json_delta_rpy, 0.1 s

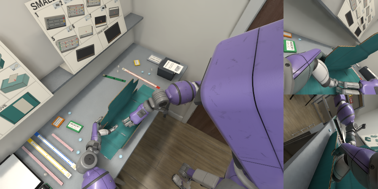R 505 -41 865, 55 8 -83, -1 100 8, 51, tips 9 16 123, 18 80 125, 4 84 125, -13 85 122. L 555 50 921, -17 -91 -38, -99 16 5, 50, tips 15 -15 124, 21 -78 126, 4 -80 126, -12 -81 122. Base. Camera 253 192 1620, 34 -44 -83, -79 -62 0

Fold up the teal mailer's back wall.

{"right": {"grip": 0.60}, "left": {"position": {"x": -7.2, "y": -0.5, "z": -0.3}, "rotation": {"roll": 0.0, "pitch": -0.7, "yaw": -0.4}, "grip": 0.50}}
